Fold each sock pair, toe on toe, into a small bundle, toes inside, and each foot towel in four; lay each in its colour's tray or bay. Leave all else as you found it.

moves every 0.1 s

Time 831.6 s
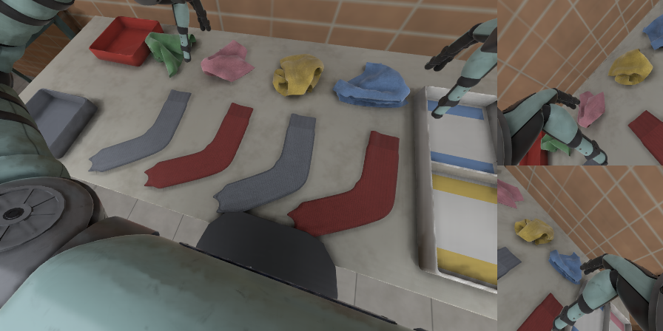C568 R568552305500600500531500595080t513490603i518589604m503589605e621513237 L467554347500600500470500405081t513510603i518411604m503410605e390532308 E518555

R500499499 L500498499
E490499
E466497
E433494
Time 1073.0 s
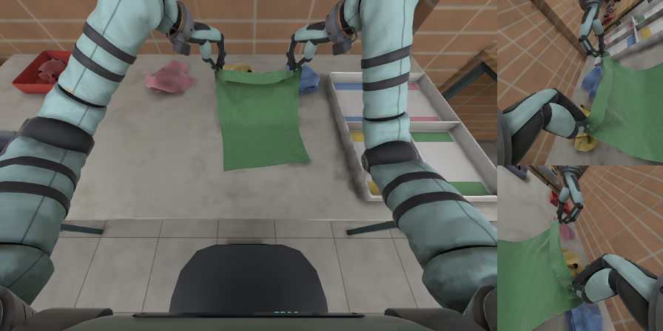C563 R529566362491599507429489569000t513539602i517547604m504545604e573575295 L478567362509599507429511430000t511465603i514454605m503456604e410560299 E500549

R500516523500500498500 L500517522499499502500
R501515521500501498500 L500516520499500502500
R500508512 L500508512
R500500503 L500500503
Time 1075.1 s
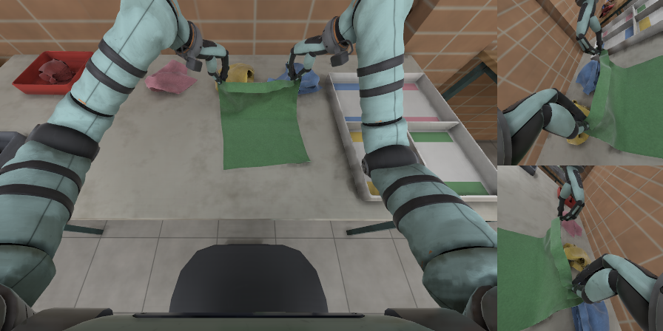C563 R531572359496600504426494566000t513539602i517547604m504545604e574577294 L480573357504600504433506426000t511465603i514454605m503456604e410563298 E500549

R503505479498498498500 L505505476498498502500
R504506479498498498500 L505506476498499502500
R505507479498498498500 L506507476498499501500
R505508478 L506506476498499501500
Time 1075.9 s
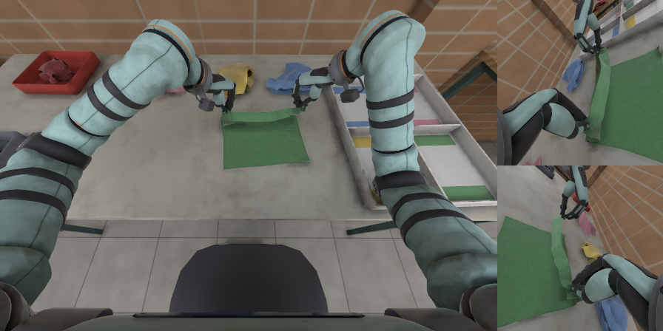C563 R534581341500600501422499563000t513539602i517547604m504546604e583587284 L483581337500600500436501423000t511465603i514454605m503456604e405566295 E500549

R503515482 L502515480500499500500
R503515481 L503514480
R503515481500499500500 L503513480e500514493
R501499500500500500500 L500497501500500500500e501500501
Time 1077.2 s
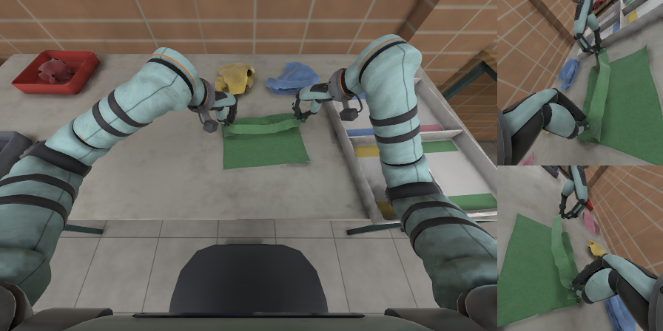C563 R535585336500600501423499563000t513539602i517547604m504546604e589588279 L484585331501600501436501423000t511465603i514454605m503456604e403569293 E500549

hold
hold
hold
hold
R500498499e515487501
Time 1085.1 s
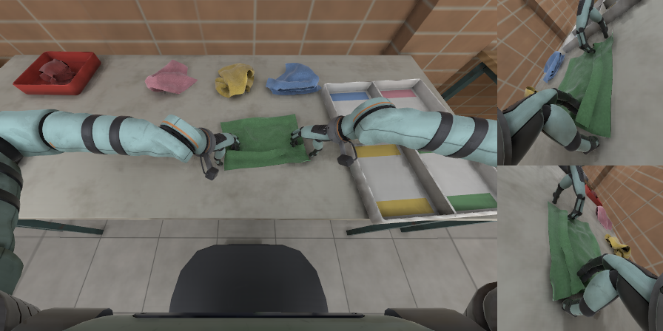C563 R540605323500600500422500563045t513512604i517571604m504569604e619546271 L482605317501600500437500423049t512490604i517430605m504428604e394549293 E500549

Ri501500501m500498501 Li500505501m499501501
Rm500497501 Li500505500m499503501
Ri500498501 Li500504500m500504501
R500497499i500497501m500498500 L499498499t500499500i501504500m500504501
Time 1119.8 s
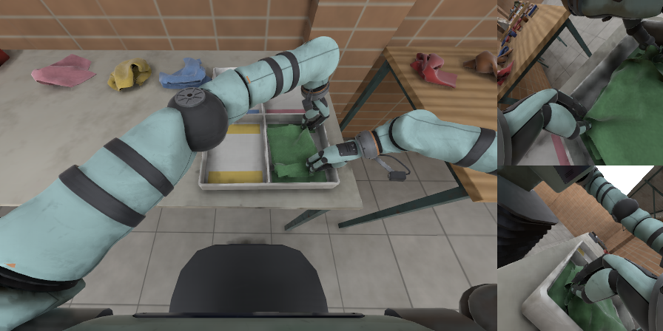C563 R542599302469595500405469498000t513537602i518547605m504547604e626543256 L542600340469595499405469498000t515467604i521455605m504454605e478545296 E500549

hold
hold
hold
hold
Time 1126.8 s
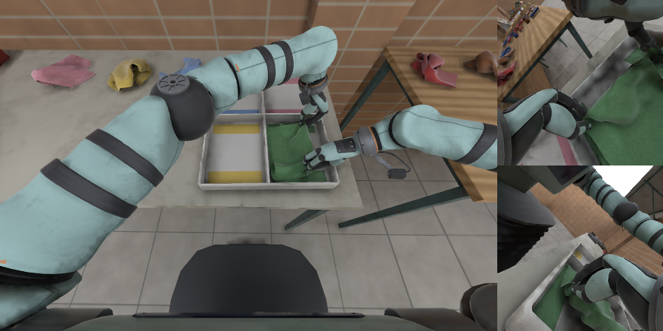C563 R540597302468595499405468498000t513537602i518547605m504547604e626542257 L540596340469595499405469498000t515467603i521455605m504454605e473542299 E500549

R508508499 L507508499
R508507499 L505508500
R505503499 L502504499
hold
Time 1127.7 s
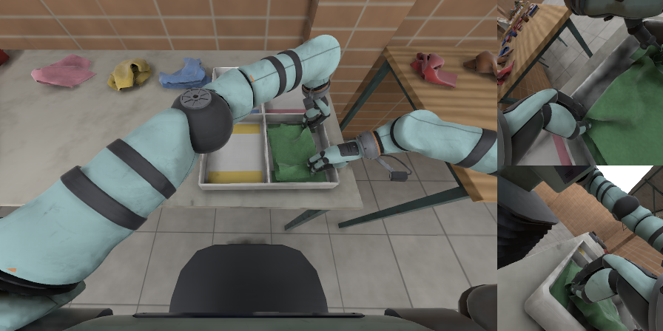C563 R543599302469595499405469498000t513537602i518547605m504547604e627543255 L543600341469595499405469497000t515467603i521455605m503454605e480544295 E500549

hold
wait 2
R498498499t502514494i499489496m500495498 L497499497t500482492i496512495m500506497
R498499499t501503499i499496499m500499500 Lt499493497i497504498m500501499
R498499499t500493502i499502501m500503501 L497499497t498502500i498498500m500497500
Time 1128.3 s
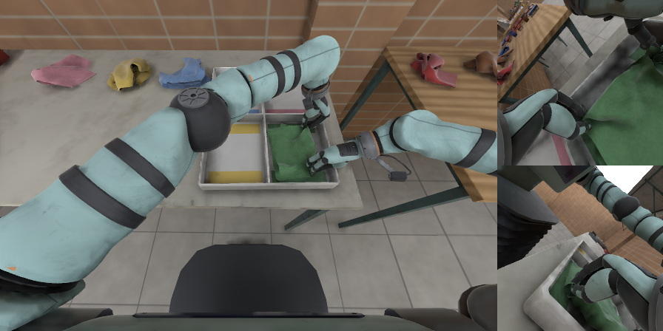C563 R543600302469595499405469498000t513537603i518547605m504547605e626543256 L543600341469595499405469497001t514468603i519454605m503453605e479544295 E500549

R498499499t500487502i499507501m500507501 Lt499508501i499491500m500493500
R498498499t500490502i499504501m500504501 Lt499506501i499494500m500496500
R498498500t500490501i500508500m500507500 L497498498t499510501i499490501m500491501e502497499
R498498500 Lt500506500i499494500m500495500
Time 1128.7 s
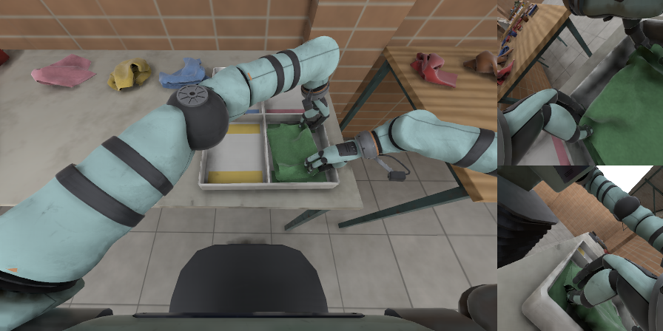C563 R542600302469595499405469498016t513525605i517554606m504554605e626544256 L542600341469595499405469497018t513476605i518445605m503445605e478544296 E500549

Lt500504500i500496500m500496500
L497497497
R499494499 L498493498
R499490498 L498489498
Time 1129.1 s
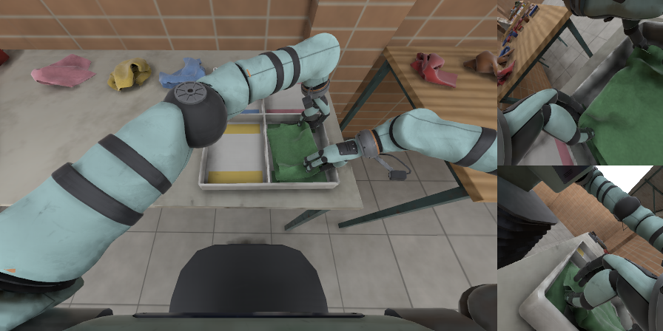C563 R542599302469595499405469498021t513522605i518557605m504556605e626543256 L542599341469595499405469497023t513478604i518443605m503443605e478543296 E500549

R499488498 L498487497
R499487499 L498487498
R498487499 L498487498
R499486499 L498486498500500499500
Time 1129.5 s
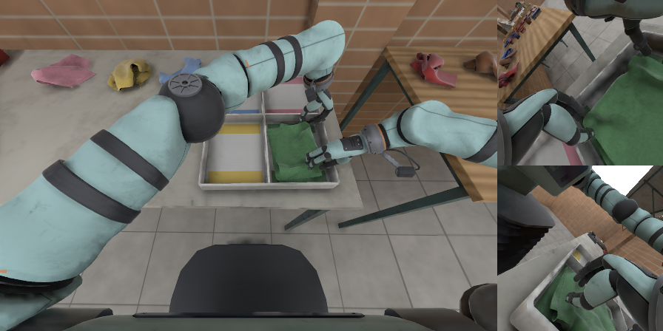C563 R542594302469595499405469498022t513522605i518557605m504557605e627541255 L542594341469595499405469497023t513478604i518443605m503443605e477540297 E500549

R503480499500503495500 L494482498501497494500
R507475500500507489500 L490477498501495489500
R507472500499509486500 L487474497501494487500
R507472498499509486500 L487473497501494486500
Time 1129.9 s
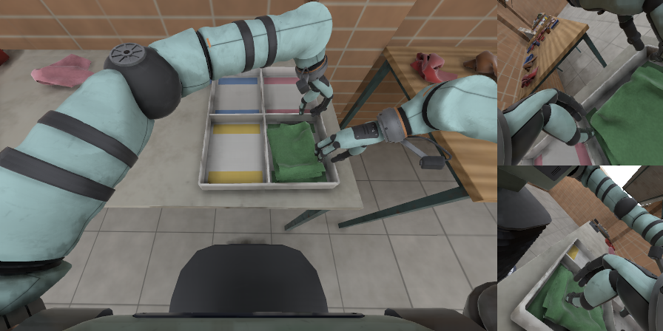C563 R546583302485599501402485509022t513522605i518557605m504557605e627531253 L539584340484599500402484490023t513478604i518443605m503443605e462535304 E500549

R509473498499509487500 L488471498501494486500e462490509
R509476498499508488500 L490472498501495487500e468490505
R505485498500505492500 L494482498500497492500
hold
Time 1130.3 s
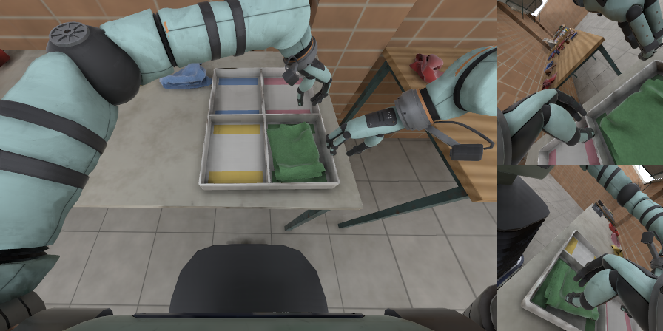C563 R549575302500600501402500519022t513522605i518557605m504557605e627525251 L537575340499600500401499483023t513478604i518443605m503443605e448531307 E500549

R500499499 L499499499
hold
hold
hold
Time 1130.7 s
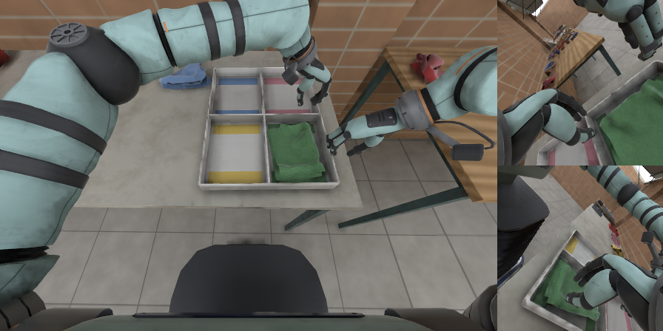C563 R549575302500600501402499519022t513522605i518557605m504557605e626525250 L537575340499600500401499483023t513478604i518443605m503443605e448531307 E500549

R498498498 L498497498
R498498498 L497497498
L498498498
hold
hold
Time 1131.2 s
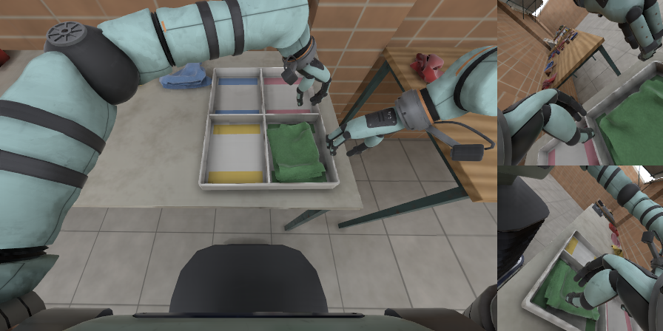C563 R549575302499600501402499519022t513522605i518557605m504557605e626525251 L536575340499600500401499483023t513478604i518443605m503443605e447531307 E500549

hold
R503496507499507500500t500499500i500501500m500501500 L485496499500494499500
R508493514499514500500t500498500m500502500 L472494499500487499500t500501500i500498500m500499500
R509492517500516500500i500502500 L467493500500485500500
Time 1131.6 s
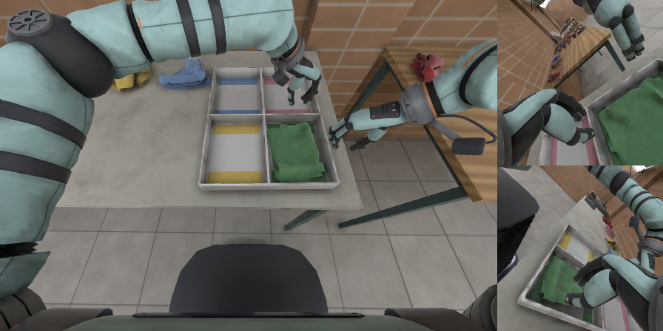C563 R551574305499600500404499529023t513522605i518557605m504557605e626524250 L530574340500600500403500474023t513478604i518443605m503443605e440528307 E500549

R510493517501516500500 L467493501500486501500t500502500i500498500m500498500
R511494517501516500500t500498500m500501500 L468494501500486501500t500502500
R511495517500516500500i500502500m500502500 L469495500500486500500t500503500i500498500m500498500
R511494518500516499500t500498500 L468495499500486500500t500502500e474485492
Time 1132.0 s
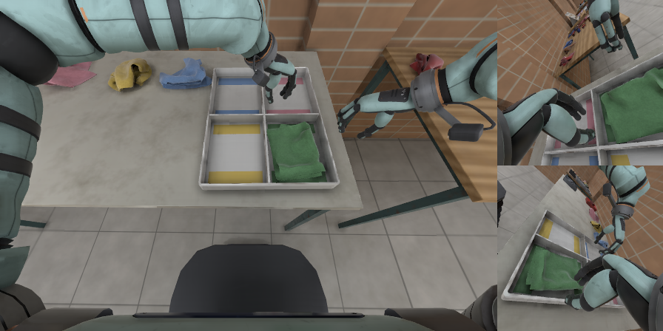C563 R557572315499600500416499554027t513520605i518560605m504560605e626523249 L515572341500600500413500451028t513481604i518440605m503440605e427522305 E500549

R510493518501516499500 L466494499499486500500t500502500i500498500m500498500
R508493518501516499500t500498500i500501500m500502500 L466493499499486500500
R508494517500516500500t500498500i500501500 L467493499500485501500t500502500i500498500m500498500
R509494517501516500500t500498500i500502500m500502500 L467493499500486501500
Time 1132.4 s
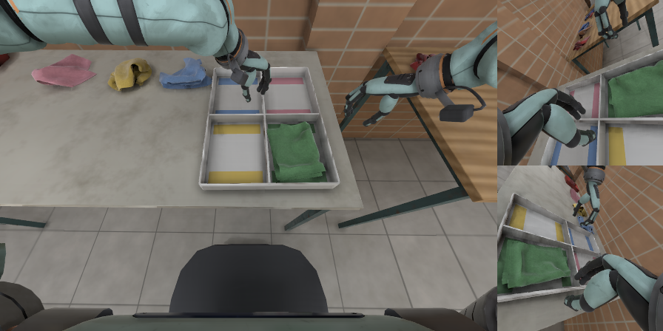C563 R562570323499600500432500573031t513518605i518561605m504562605e626523250 L500569341500600500426500433032t512483604i518438605m503438605e416515300 E500549

R509494516501516499500t500498500 L468494499499486500500t500502500i500498500m500498500
R510494516500516499500t500498500i500502500m500501500 L468494499499486500500
R510494516501515500500m500501500 L470495498500487501500
R507495509501509500500 L481497498500492501500
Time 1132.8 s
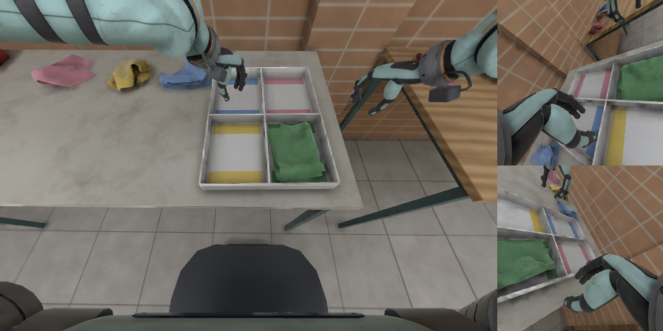C563 R567568330500600501450499587034t512516605i518563606m504563605e626524253 L487568341500600500441500419035t512484604i518437605m503437605e406512295 E500549

hold
R500499499
L500498499500500500500
hold
hold
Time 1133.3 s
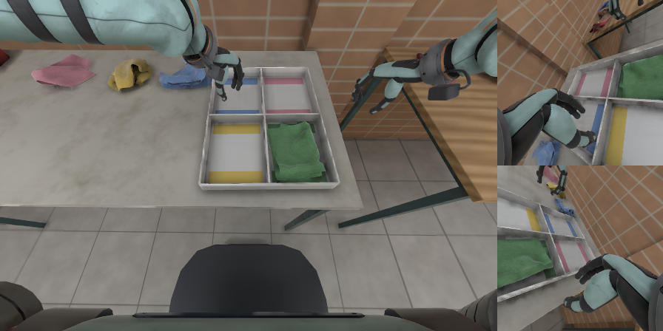C563 R567568330500600501451499587035t512516605i518563606m504563605e626524253 L487568341500600500442500419035t512484604i518437605m503437605e405511294 E500549

hold
L500499500
hold
hold
hold
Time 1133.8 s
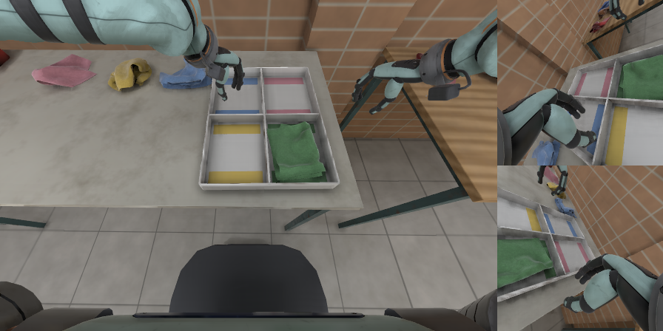C563 R567568330500600501451499587035t512516605i518563606m504563605e626524253 L487568341500600500442500419035t512484604i518437605m503437605e405511294 E500549

B501502500
B503509500
B505519500
B508529500
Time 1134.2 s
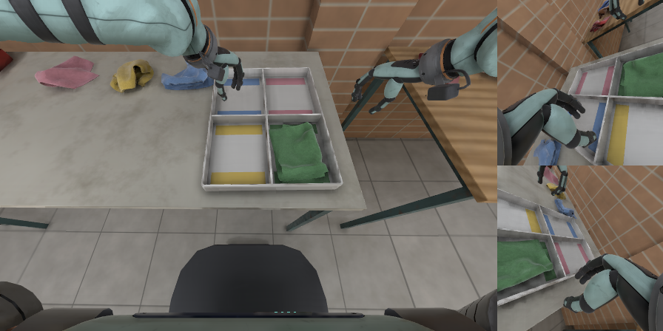C563 R566568331499600501451499587035t512516605i518563606m504563605e622524254 L486568341499600500442500419035t512484604i518437605m503437605e402511295 E500549

B511538500
B514546500
B515552500
B516557500
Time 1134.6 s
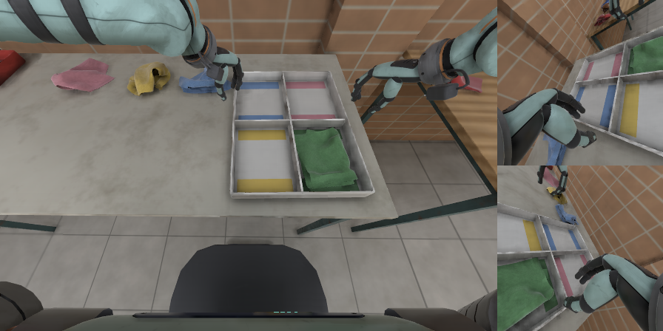C563 R566568331500600501451499587035t512516605i518563606m504563605e625524253 L486568341500600500442500419035t512484604i518437605m503437605e405511294 E500549

B518561500
B519563500
B518563501
B518561501
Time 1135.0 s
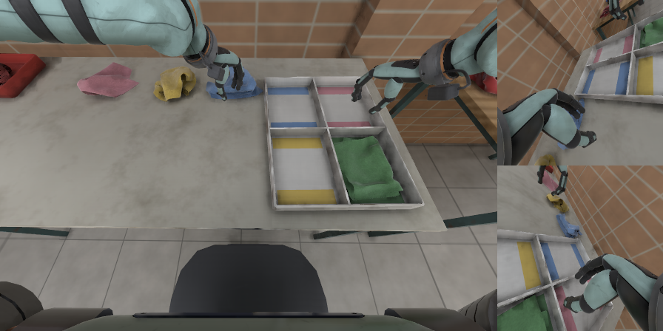C563 R567568330500600501451499587035t512516605i518563606m504563605e626524253 L487568341500600500442500419035t512484604i518437605m503437605e406511294 E500549

B517559500
L501498498 B516554500
B514548500
B511540500
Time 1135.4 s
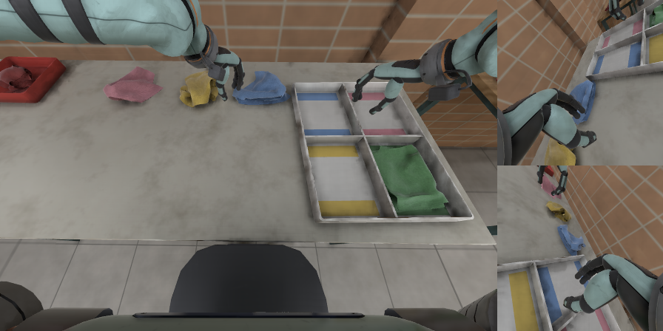C563 R567567330500600501451499587035t512516605i518563606m504563605e624524253 L487568341500600500442500419035t512484604i518437605m503437605e404511295 E500549

B509531500
B507522500
B504512500
hold
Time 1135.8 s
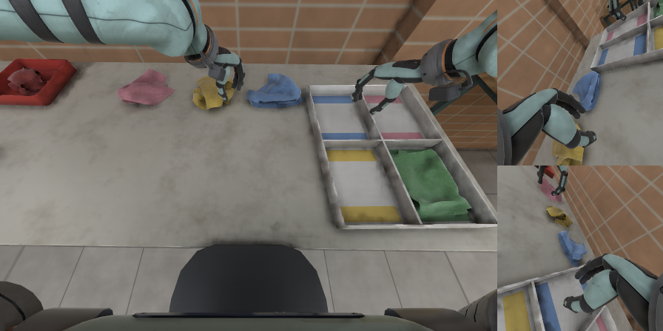C563 R567567330500600501451500587035t512516605i518563606m504563605e627524252 L487568341500600500442500419035t512484604i518437605m503437605e407511294 E500549

hold
hold
hold
hold
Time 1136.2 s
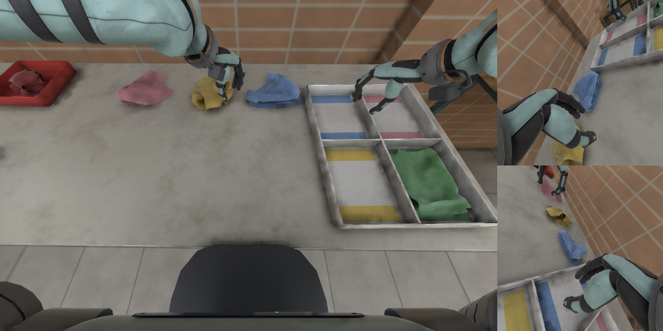C563 R567568330500600501451499587035t512516605i518563606m504563605e625524253 L487568341500600500442500419035t512484604i518437605m503437605e405511295 E500549

L502506514501497499500t500502500i500499500m500499500
L508512527503493498500t500503500i500498500m500497500
L510516531504492498500
L509518530504492499500t500503500i500498500
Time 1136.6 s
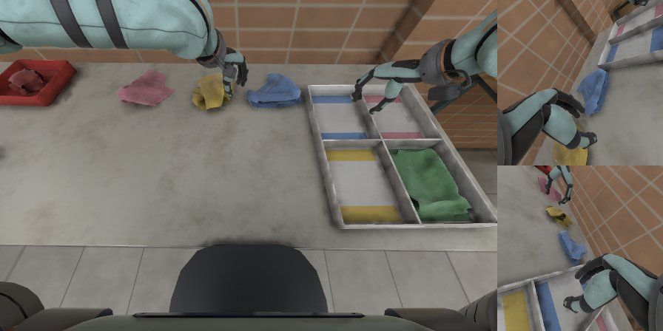C563 R567568330500600501451499587035t512516605i518563606m504563605e626524253 L490573351502600503449503414039t512486604i518435605m503435605e411515299 E500549

L508518530504492498500i500498500m500498500
L507516532505492498500t501503500i500497500m500498500
L507516533505492498500m500498500
L508517534504492498500t500502500i500498500m500498500
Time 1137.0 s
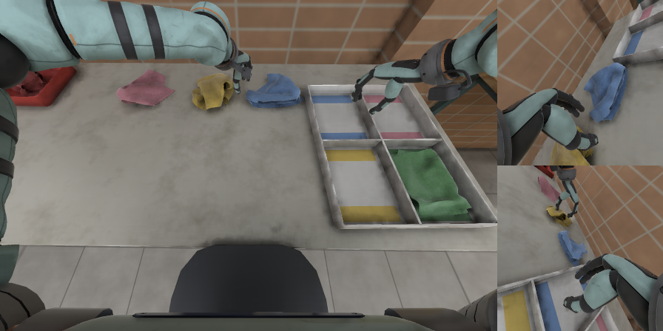C563 R567568330500600501451499587035t512516605i518563606m504563605e626524253 L494580364503600507458508410043t513489604i518433605m503433605e420523304 E500549

L509517533504492498500t500502500i500498500m500498500
L508518530505493498500
L506520521504495499500e523519505
L502522513502498500500e518517504
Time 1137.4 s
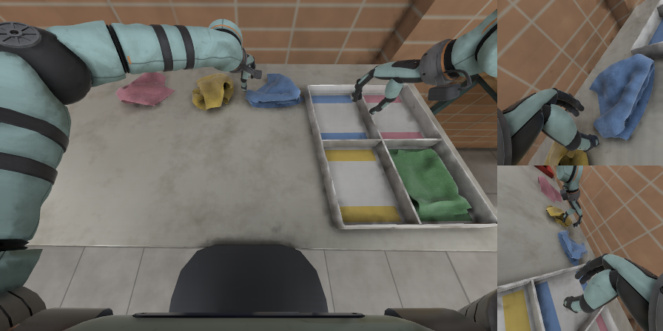C563 R567568330500600501451499587035t512516605i518563606m504563605e625524252 L498590379505599512469513406047t513491604i518431605m503431605e431531307 E500549

L501522510
L501522508
L501515504
L499511499
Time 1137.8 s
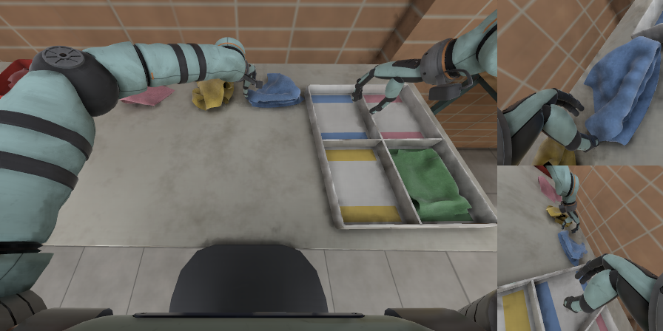C563 R567567330500600501451499587035t512516605i518563606m504563605e626524252 L499599382504599513469514406048t513491604i518431605m503431605e435538307 E500549

L499508497
L499507497
L499507497
L500507498
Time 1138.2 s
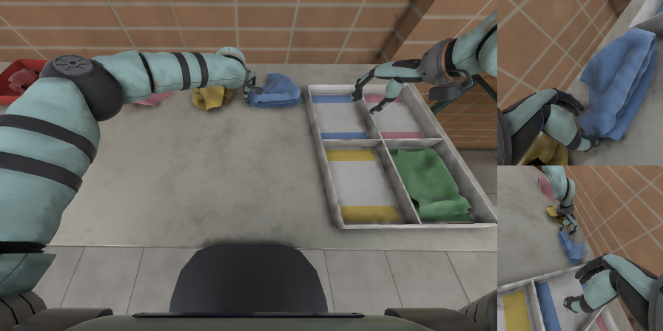C563 R567567330500600501451499587035t512516605i518563606m504563605e626524253 L499603382505599513469514406048t513491604i518431605m503431605e435541308 E500549

L500504499
hold
hold
hold
Lt500498500i500501500
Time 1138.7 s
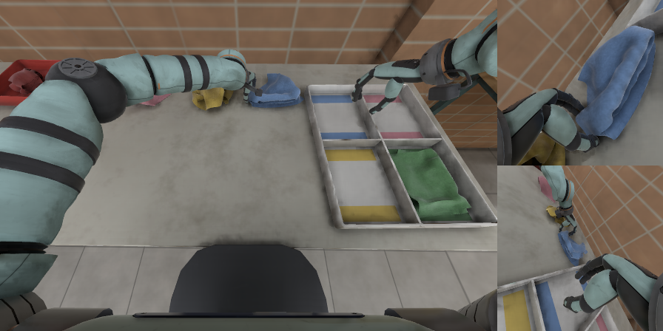C563 R567568330500600501451499587035t512516605i518563606m504563605e626524253 L499604382505599513469514406048t512491604i518431605m503431605e436541308 E500549

Lt501493500i499504500m501502500
Lt501486499i499509500m501504500
Lt502479497i499512499m500507499
L499500499t501485498m500506499
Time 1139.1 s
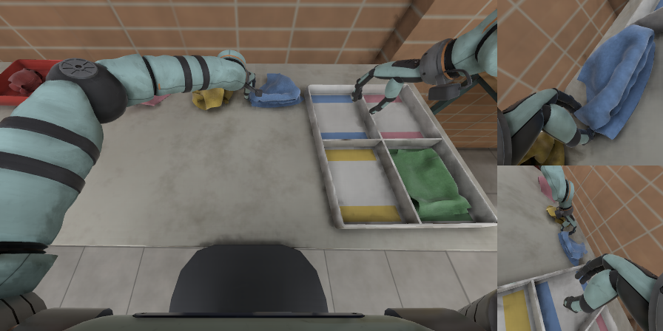C563 R567568330500600501451499587035t512516605i518563606m504563605e626524253 L499605382504599513469514406025t514476603i517441605m504436605e436541308 E500549

Lt500498500i500503500m500504500
Lm500503500
hold
Lt499503501m500502500
Li501499500
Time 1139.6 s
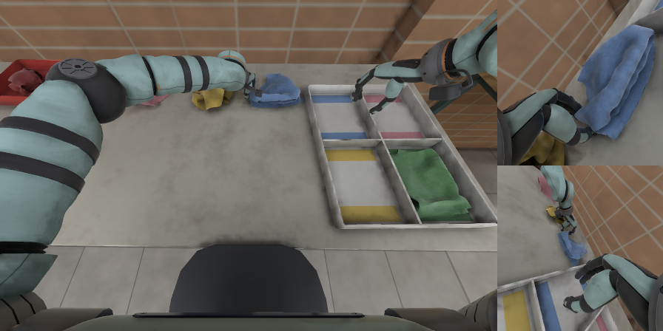C563 R567567330500600501451499587035t512516605i518563606m504563605e626524253 L499605382505599513469514406024t513477603i517442605m504439605e436541308 E500549

Lt500504501i501498501m500499501
Lt500506501i500496501m500498501
Lt500507500i500496500m500497500
Lm500498500
Lt499506501
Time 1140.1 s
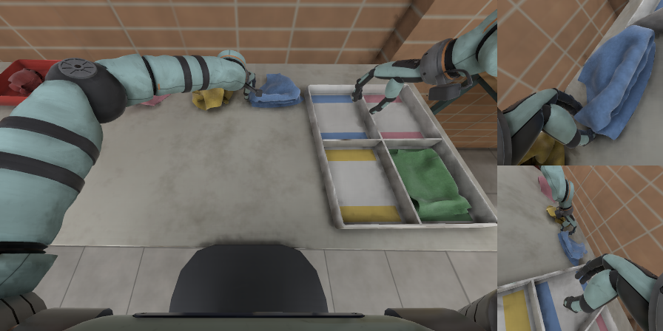C563 R567568330500600501451499587035t512516605i518563606m504563605e625524253 L499604382505599513469514406033t513482604i518437605m503437605e436541308 E500549

Lt499505501
Lt499505501
Lt500501500
Lt500494499i500504499m500502499
Lt501487498i500508499m500504499
Lt501481496i500511498m500506499
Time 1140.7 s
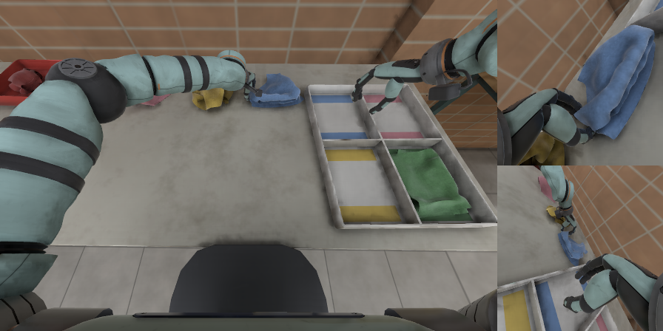C563 R567568330500600501451499587035t512516605i518563606m504563605e626524253 L499605382505599513469514406022t513476603i518442604m504440604e436541308 E500549

Lt501484496i499510498m500506499
Lt500492498m500505500
Lt500495498i500505499m500505499
Lt500498500i500503500
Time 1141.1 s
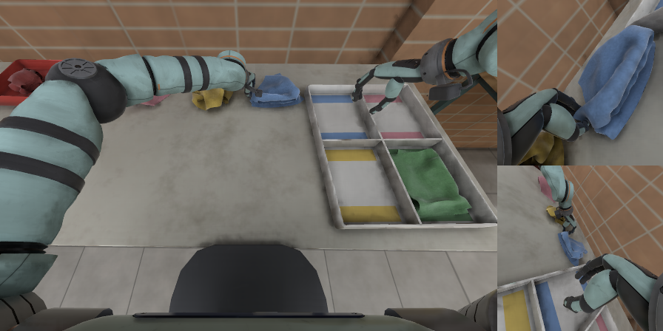C563 R567567330500600501451499587035t512516605i518563606m504563605e626524252 L499605382505599513469514406004t514464601i517450603m504445604e436541308 E500549

Lt501495498i500504499m500504499
Lt501494498i500505499m500504499
Lt501493498i500506499
Lm500503500
Lt501493497i500507498
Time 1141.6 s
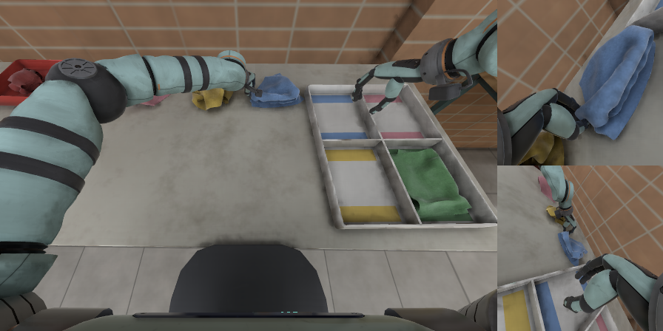C563 R567567330500600501451499587035t512516605i518563606m504563605e626524252 L499605382505599513469514406000t514463601i518451604m504451603e436541308 E500549

Lt501492497i500508497m500503500
hold
Lt501491497i499508497
L498493496i499509497m500501500
L496484492m500501500
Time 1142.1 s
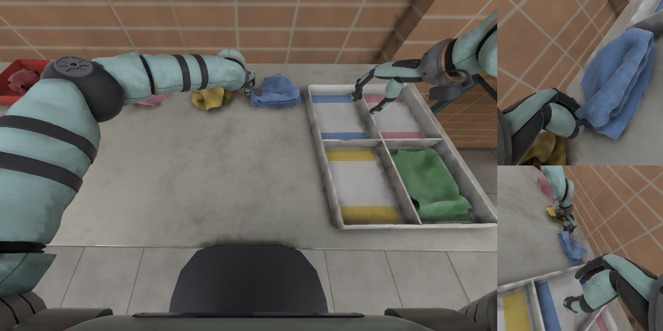C563 R567568330500600501451499587035t512516605i518563606m504563605e625524252 L499603381505599513469514406000t514462601i518451604m504454603e435541307 E500549

L495478490t501491496
L494476490i499510497m500502500
L494476491e492483498
L495475492t501490496
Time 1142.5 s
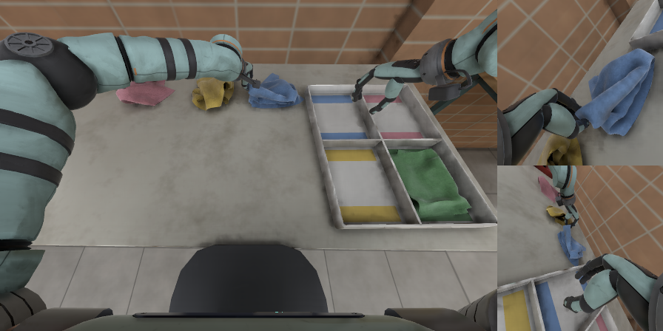C563 R567568330500600501451499587035t512516605i518563606m504563605e626524253 L497593378505599514469515406000t514462602i517451605m504455603e430534307 E500549

L496480494i500511496
Lm500501500
L499497499t501489496
Lm500502500
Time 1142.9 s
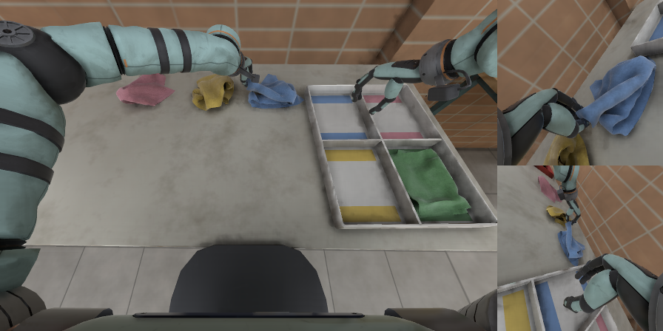C563 R567568330500600501451499587035t512516605i518563606m504563605e626524253 L496590377505599513469514406000t514461602i519451605m504456603e428530306 E500549

Lt501489495
Lt501489495i498512495m500502499
L498491496501501499500
L498479492502501499500
L498471489503502499500
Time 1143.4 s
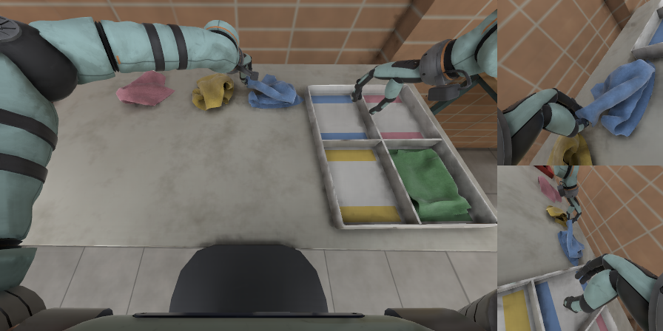C563 R567568330500600501451499587035t512516605i518563606m504563605e626524252 L496585376506599515468516406000t513461602i518451605m503457603e426528306 E500549

L499470487504503499500
L500469488504502498500
L501469489503502498500
L501468490503502499500e496483495
